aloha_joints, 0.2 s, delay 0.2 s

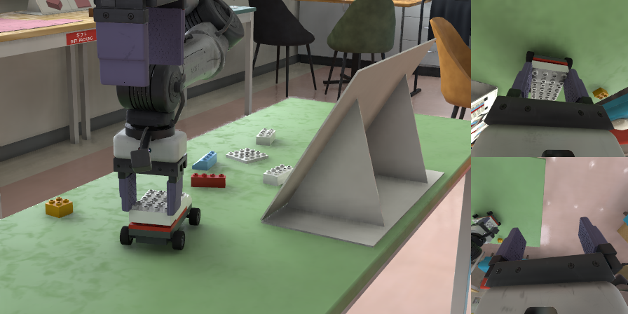R joints 27 61 -17 123 74 -114 41, 401 -382 1045, 0 0 -100, 0 -100 0, 94. L joints 44 16 -95 107 42 -88 5, 286 -20 773, 0 0 -100, -100 0 0, 57. Torso joints 393. Base. Camera 602 -986 1151, -19 94 -29, 98 20 2
[0.759, 0.272, -1.658, 1.871, 0.739, -1.535, 0.084, 0.60, 0.471, 1.057, -0.304, 2.146, 1.283, -1.990, 0.712, 1.00, 0.393, 0.000, 0.000, 0.000]

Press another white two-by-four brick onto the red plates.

[0.745, 0.274, -1.670, 1.870, 0.717, -1.527, 0.092, 0.50, 0.467, 1.059, -0.301, 2.150, 1.285, -1.990, 0.714, 1.00, 0.393, 0.000, 0.000, 0.000]
